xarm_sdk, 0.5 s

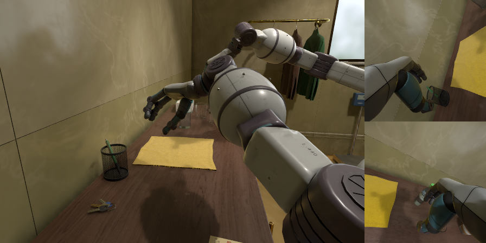R 815 229 256, 1 1 -100, 92 39 2, 65, tips 22 16 153, 30 101 155, 6 102 155. L 630 643 183, 19 57 -80, -94 -11 -31, 64, tips 22 -15 153, 29 -100 155, 6 -100 154. Camera 22 978 387, 79 -55 -28, -57 -82 0
right.set_servo_cartesian([815.2, 229.2, 255.7, 179.1, -0.1, 113.2])
right.set_gripper_position(467)
right.move_thumb(21.6, 15.8, 153.2)
right.move_index(29.8, 101.3, 154.9)
right.move_middle(5.8, 101.8, 154.5)
left.set_servo_cartesian([629.8, 643.3, 183.1, -158.7, 31.3, -71.8])
left.set_gripper_position(460)
left.move_thumb(21.6, -15.3, 153.1)
left.move_index(29.4, -99.8, 154.5)
left.move_middle(5.9, -100.4, 154.4)

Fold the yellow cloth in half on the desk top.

right.set_servo_cartesian([830.8, 279.0, 204.3, 178.4, 0.0, 125.0])
right.set_gripper_position(433)
right.move_thumb(21.6, 17.1, 153.2)
right.move_index(29.7, 98.4, 154.9)
right.move_middle(5.9, 98.6, 154.6)
left.set_servo_cartesian([602.7, 613.7, 166.7, -165.2, 16.5, -59.7])
left.set_gripper_position(427)
left.move_thumb(21.7, -17.2, 153.2)
left.move_index(29.4, -98.6, 154.6)
left.move_middle(5.9, -98.4, 154.4)
